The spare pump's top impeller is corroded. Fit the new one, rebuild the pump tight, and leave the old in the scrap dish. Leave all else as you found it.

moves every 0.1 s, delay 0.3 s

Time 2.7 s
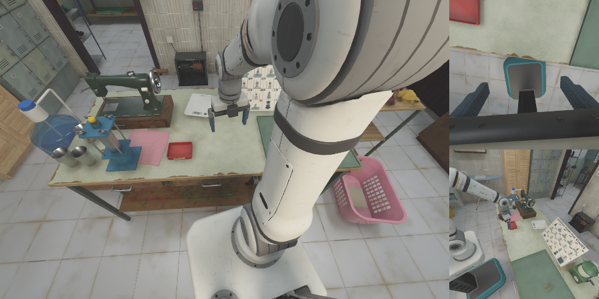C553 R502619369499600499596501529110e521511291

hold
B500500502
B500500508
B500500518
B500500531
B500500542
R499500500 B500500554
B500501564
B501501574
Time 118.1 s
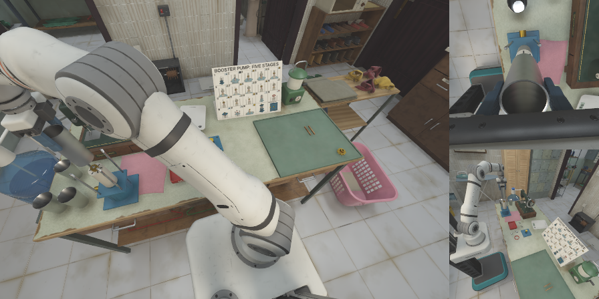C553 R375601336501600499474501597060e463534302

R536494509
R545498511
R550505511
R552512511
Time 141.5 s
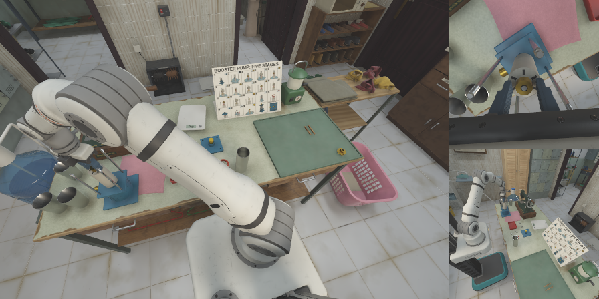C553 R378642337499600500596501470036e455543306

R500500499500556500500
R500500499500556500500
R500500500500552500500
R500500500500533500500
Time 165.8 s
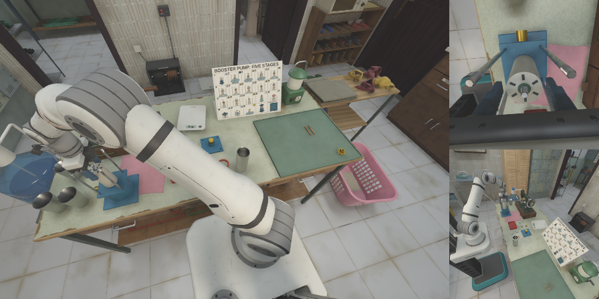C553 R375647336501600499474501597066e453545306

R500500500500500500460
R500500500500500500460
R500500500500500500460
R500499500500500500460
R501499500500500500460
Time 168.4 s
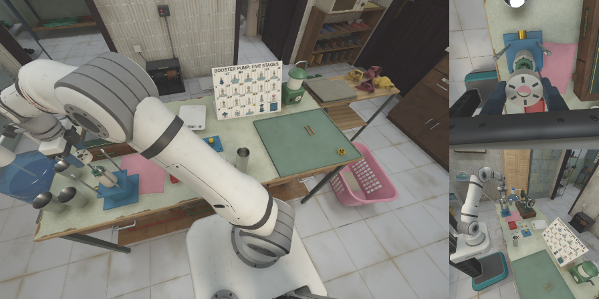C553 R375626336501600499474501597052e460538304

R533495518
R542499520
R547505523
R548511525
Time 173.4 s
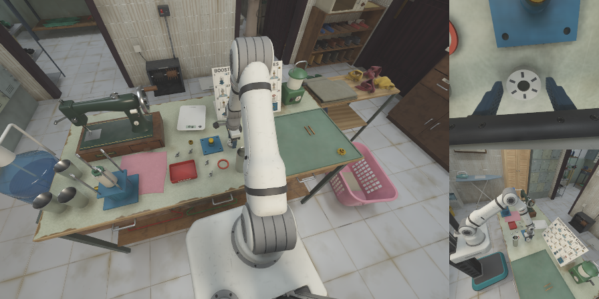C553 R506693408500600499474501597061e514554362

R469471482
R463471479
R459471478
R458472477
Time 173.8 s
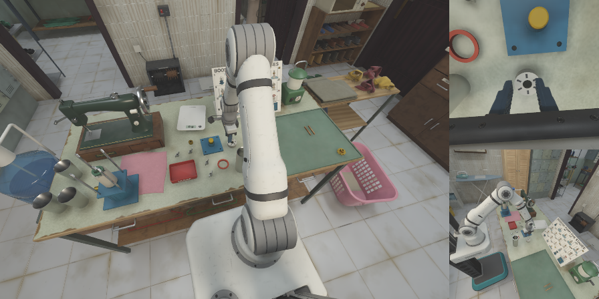C553 R499680404501600500474501597034e511545354

R457473476
R457474476
R457474476
R457474477
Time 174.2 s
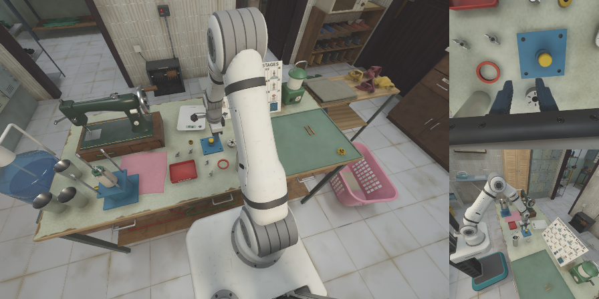C553 R482668395501600500474500597034e503536343

R457475477
R456477477
R456477476
R456476476
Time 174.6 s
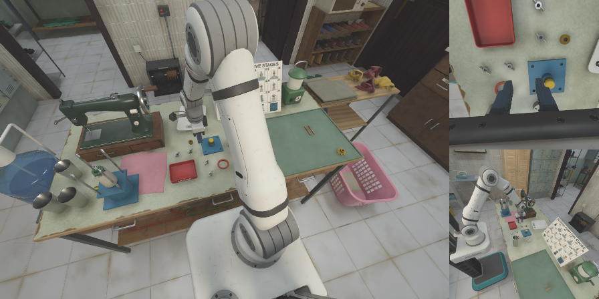C553 R464657385501600500474501597034e496530331

R457476477
R456476478
R456477477
R455478476
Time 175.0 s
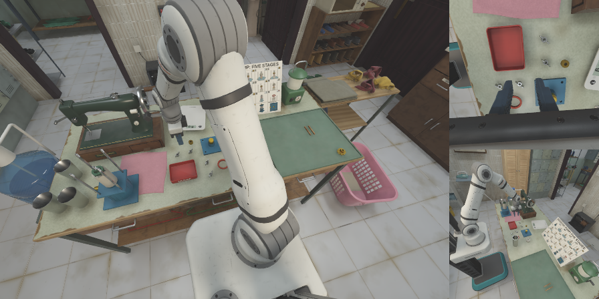C553 R445647374501600500474500597034e491526322

R456477476
R457477477
R456476477
R454477476
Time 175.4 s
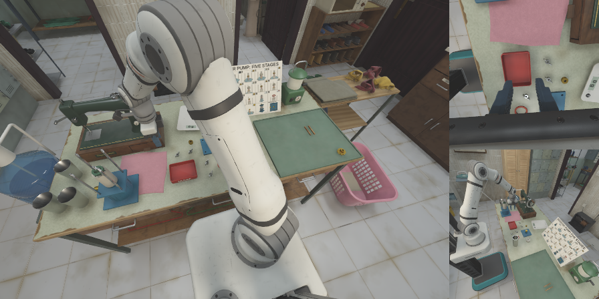C553 R427638365501600500474501597034e486525314

R454480476
R454483476
R455484475
R455487474
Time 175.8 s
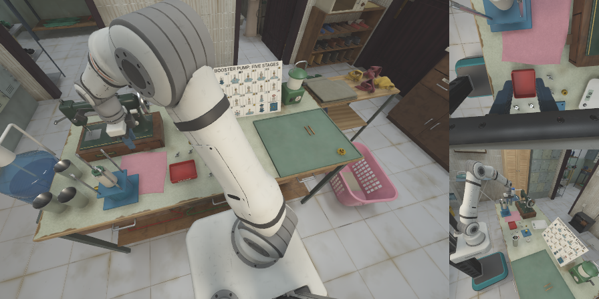C553 R408628354501600500474501597034e480526309

R456493475
R458499478
R466504482
R475507487
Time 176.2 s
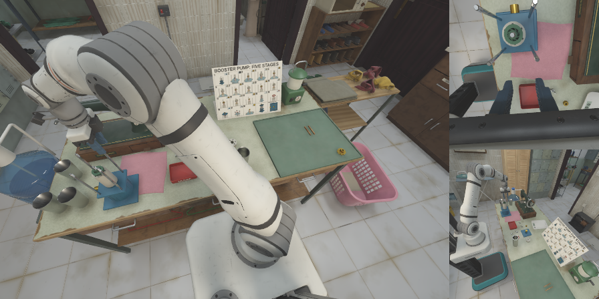C553 R389622344501600500474501597034e470530306

R486511492
R493513497
R498509499
hold
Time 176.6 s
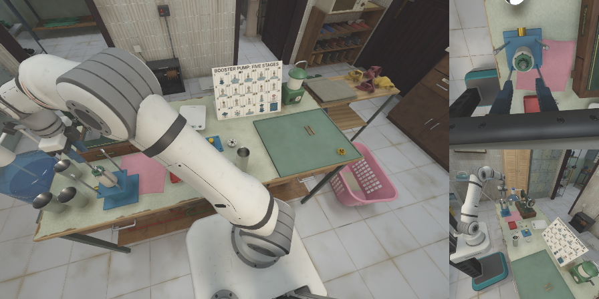C553 R376624337501600499474501597034e461537304

hold
R500500500
hold
hold
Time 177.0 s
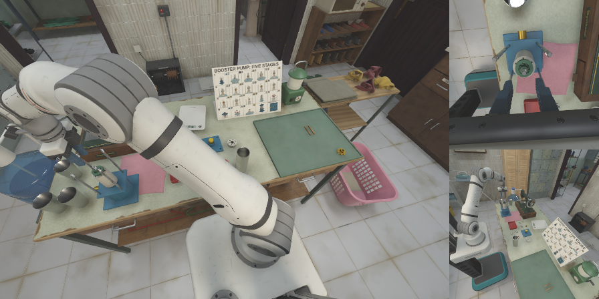C553 R375627336501600499474501597034e459539304

R500508500
R501516500
R501523500
R501524500
R501523500
R500520500
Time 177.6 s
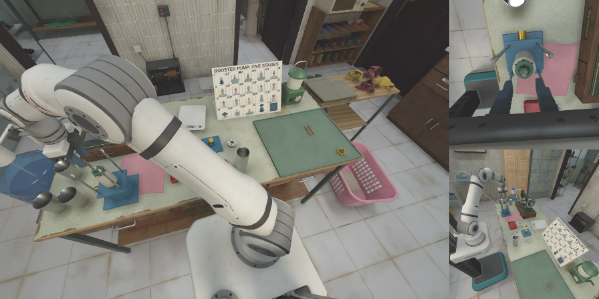C553 R375630336501600499474501597034e458540304

R500517500
R501513499
R501510499
R500507499
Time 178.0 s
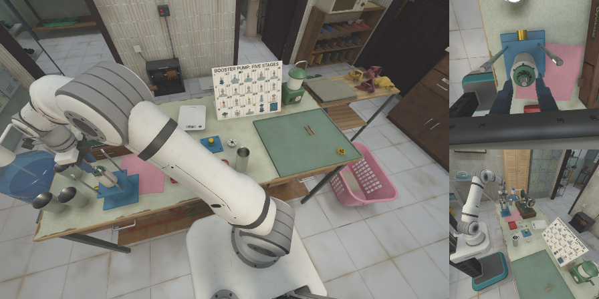C553 R375641336501600499474501597034e455543306

R500506500
R500504500
R500502500
hold
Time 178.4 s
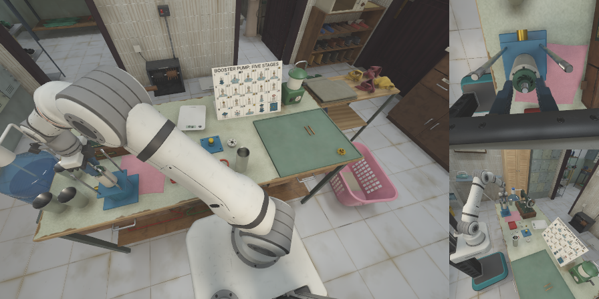C553 R375645336501600499474501597034e454544306

R500500500500500500466
hold
hold
hold
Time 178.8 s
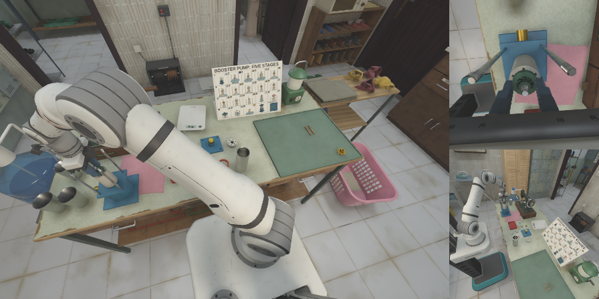C553 R375646336501600499474501597034e454544306

hold
hold
R500498499
R500495499
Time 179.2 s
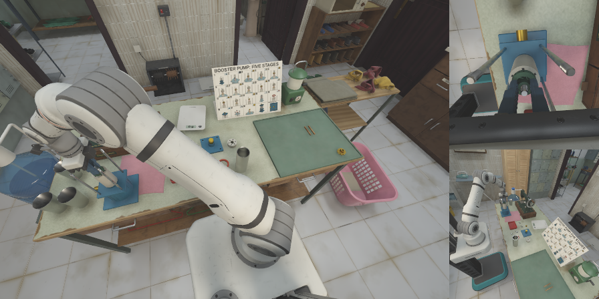C553 R375646336501600499474501597017e454544306

R500492499
R500491499
R500489499
R500485499
R500480499
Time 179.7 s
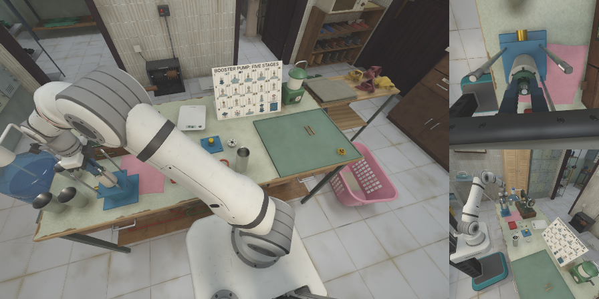C553 R375644336501600499474501597017e454544306

R500477500
R500476501
R501474501
R500474501
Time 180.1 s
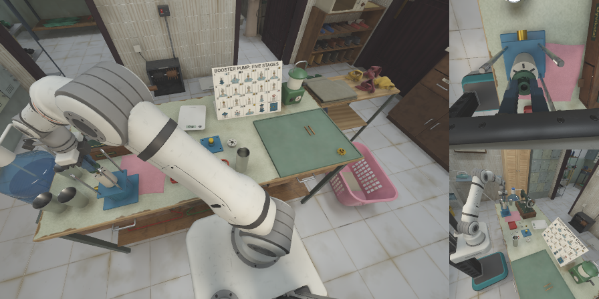C553 R375638336501600500474501597017e456542305

R500476500
R499483500
hold
hold
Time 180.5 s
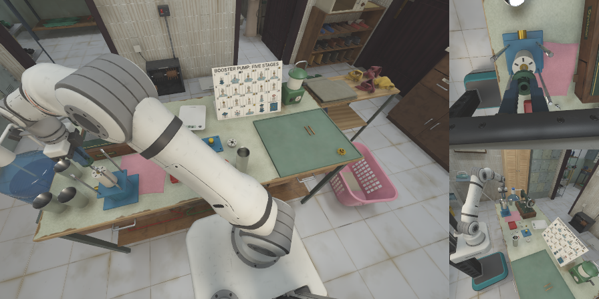C553 R375628336500600499474501597017e459539304

hold
hold
R502493501
R505487502
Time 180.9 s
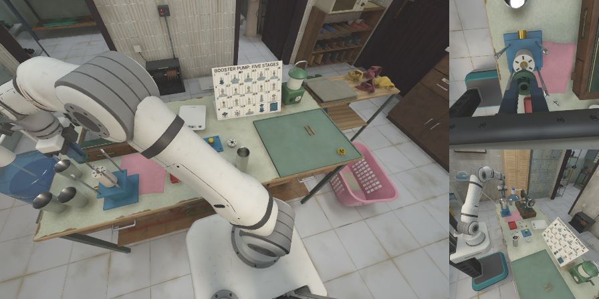C553 R375623336501600499474501597017e460538304

R514486504
R523491507
R533495512
R541498515
R547502516
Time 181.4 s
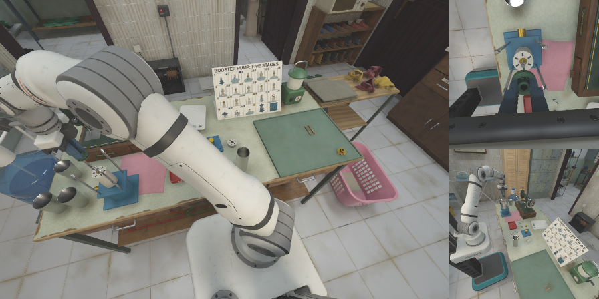C553 R377620337500600499474501597017e462536304

R549508516
R548517516
R545525516
R541532515
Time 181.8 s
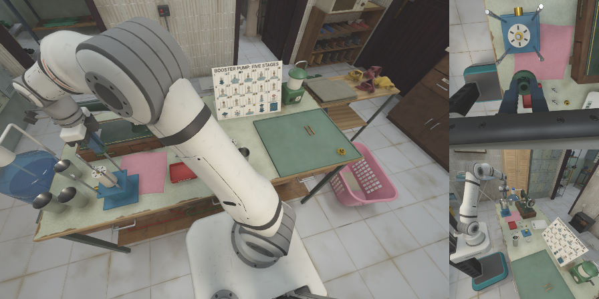C553 R393619343500600499474501597017e474528304

R538537514
R536540512
R533542511
R530544510
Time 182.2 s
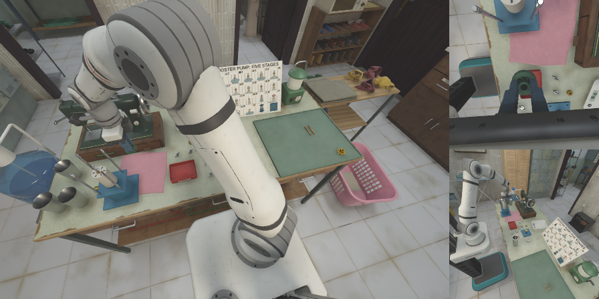C553 R413629350500600499474501597017e482524306

R528546510
R527547510
R527547510
R526544510
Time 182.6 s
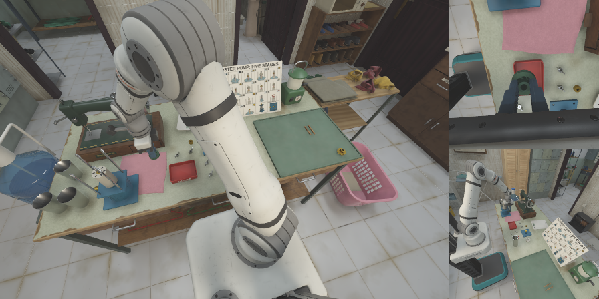C553 R427647355500600499474501597017e482526312

R523540509
R518533506
R514527504
R509521502
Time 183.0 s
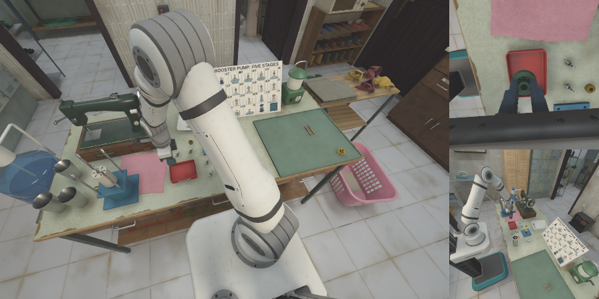C553 R438667359501600499474501597017e479532322

R504516501
R501508501
R500503500
hold
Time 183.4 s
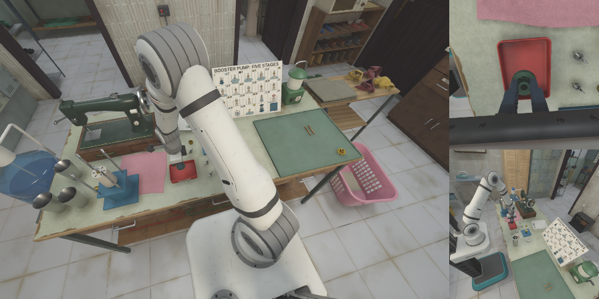C553 R444679361501600499474501597017e476538329

hold
R498505501
R497510502
R498510501
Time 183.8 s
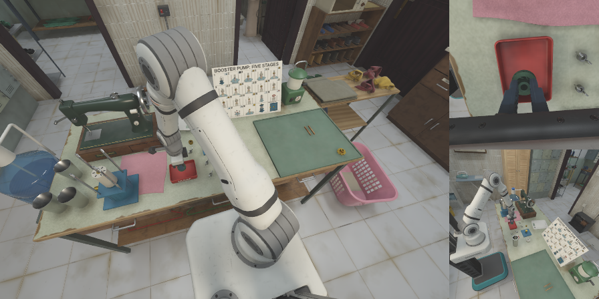C553 R444682361501600499474501597017e475540331

R499507500
R500509499
R500514500
R500515500
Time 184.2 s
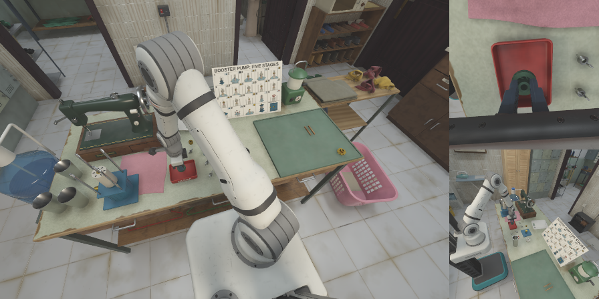C553 R444685362501600499474501597017e473542332

R500512500
R500509499
R499507500
R499505501
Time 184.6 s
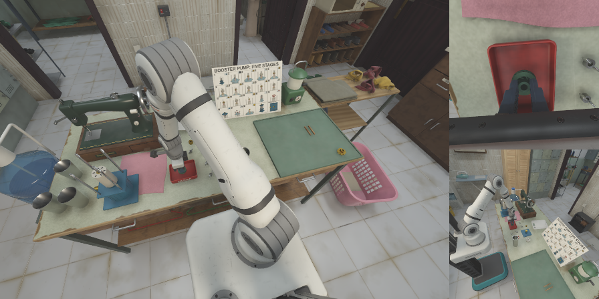C553 R444690362501600499474501597017e471546334

R500504500
hold
hold
hold
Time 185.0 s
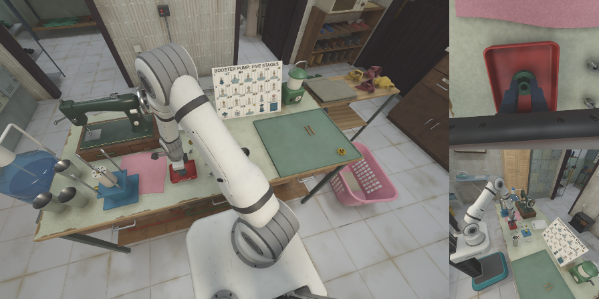C553 R443693362501600499474501597017e469549336

R500500500500500500517
hold
hold
hold
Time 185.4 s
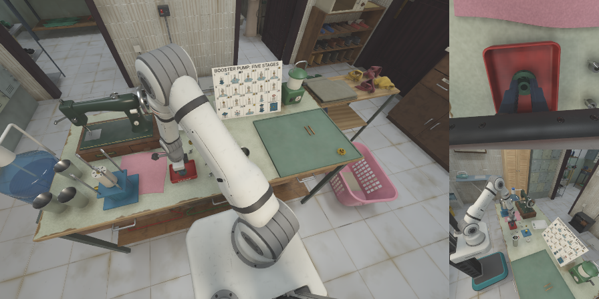C553 R443694362501600499474501597017e469549336

hold
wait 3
R501491500
R501481500500501500500
R500468500500502500500
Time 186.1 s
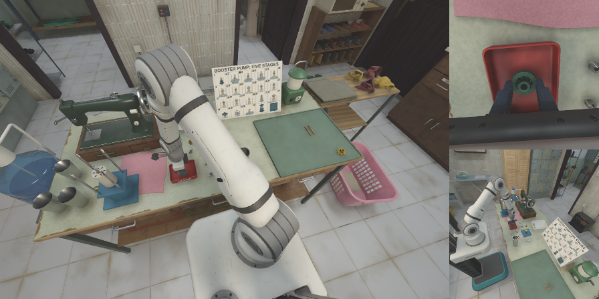C553 R443694362501600499474501597034e469549336

R499460500500503500500
R500453501500503500500
R503450502500503500500
R510450502500503500500
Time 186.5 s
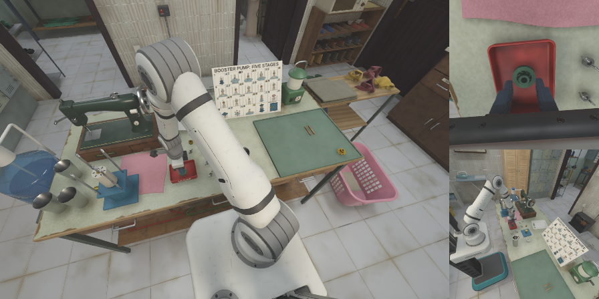C553 R443687362501600499475501597034e472544333

R519454502500503500500
R531462503499504500500
R541470504499504499500
R549478506500503499500
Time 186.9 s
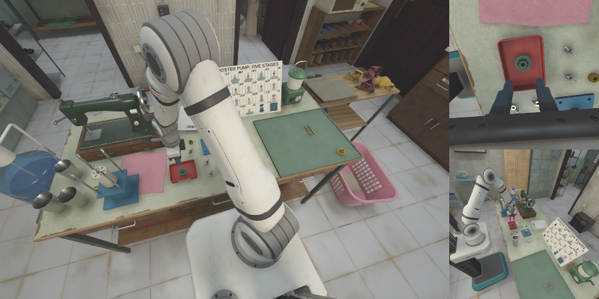C553 R445666363500600500480500598034e483531323

R553485506500503499500
R556490507500503500500
R556493507500504500500
R557495507500504499500
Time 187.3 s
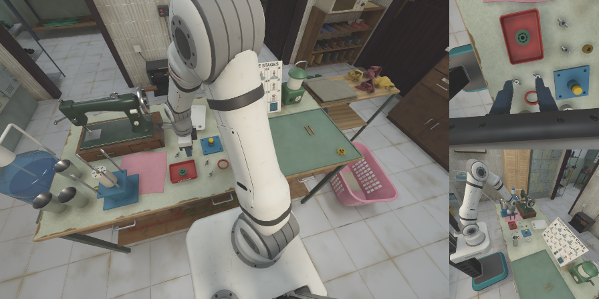C553 R461653365500600499485501599034e497522316

R557497507500503499500
R557499508500503499500
R558500508500503499500
R558501508500503499500
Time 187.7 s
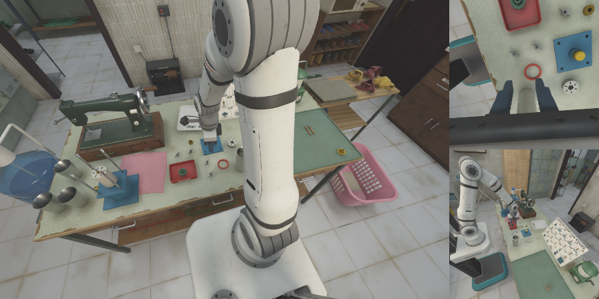C553 R485649367500600499490501600034e509518313

R559503507500503499500
R558506507500504499500
R557507507501504499500
R556507507501503499500
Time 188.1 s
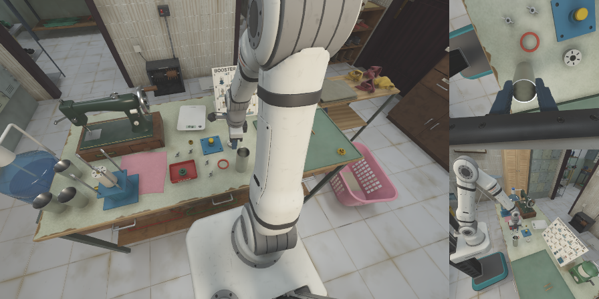C553 R509649371500600499495501600034e519517313

R556506508500503499500
R557507509500503499500
R557508509500503499500
R557509509500504499500
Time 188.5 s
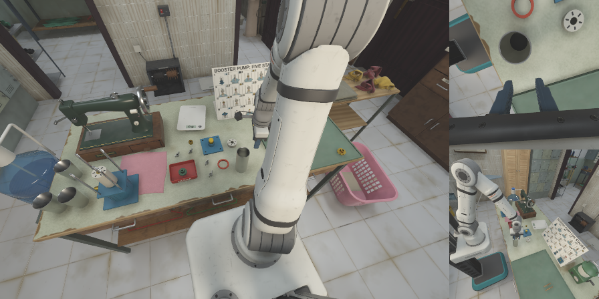C553 R533651374500600499500501600034e528518317

R556510508500504499500
R556512508500503499500
R556514509500503499500
R556515510500503499500
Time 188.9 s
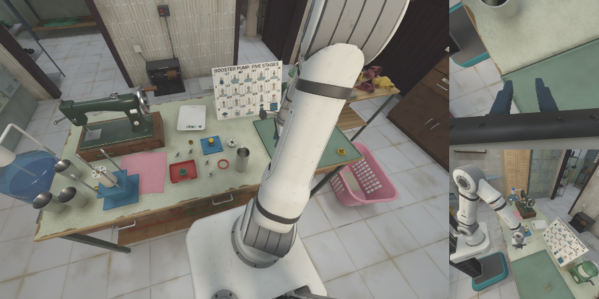C553 R556654377500600499505501600034e539522323

R556515509500503499500
R556515508500503499500
R557515507500504499500
R557516507501504499500
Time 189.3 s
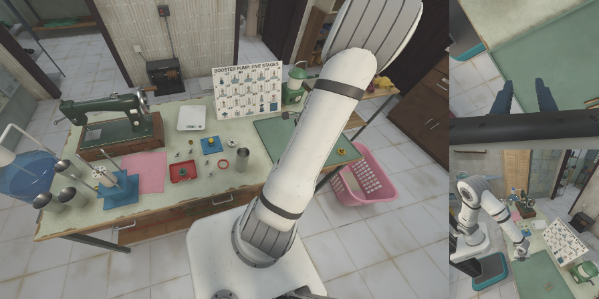C553 R582660381500600499510501599034e555530330

R556517507501503499500
R556518507500503499500
R556519507500503500500
R554520507500503500500
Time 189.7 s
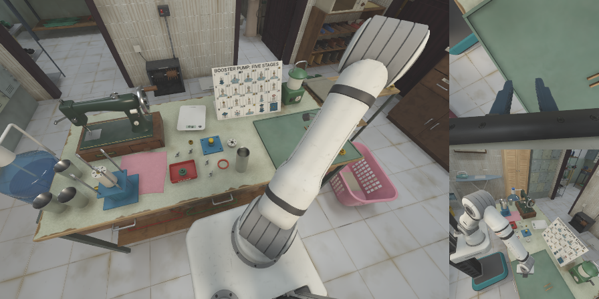C553 R603665384500600499515501599034e566538333

R552520507500504499500
R550519507500504499500
R548518506500503499500
R540516505501503499500
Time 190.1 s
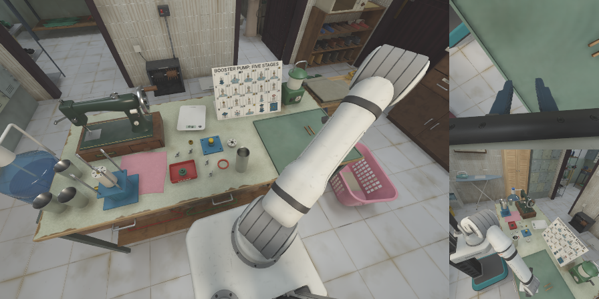C553 R626673387499600499519501598034e580551337

R530513505501504499500
R518512503500504499500
R509512502500503500500
R503508501
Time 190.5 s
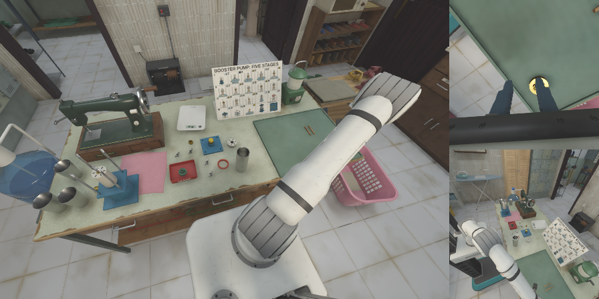C553 R646680389500600499524501597034e591566339

hold
R500500500
hold
R501501501
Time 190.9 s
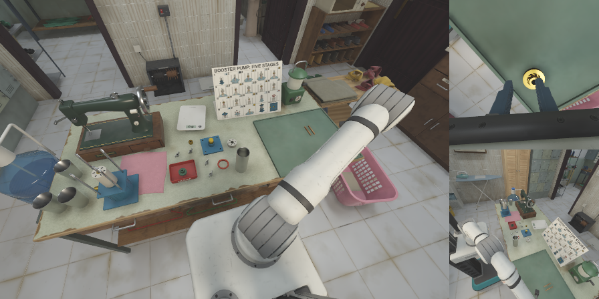C553 R651685390500600499528501596034e595573340

R506507507
R510512513
R508514511
R503511504
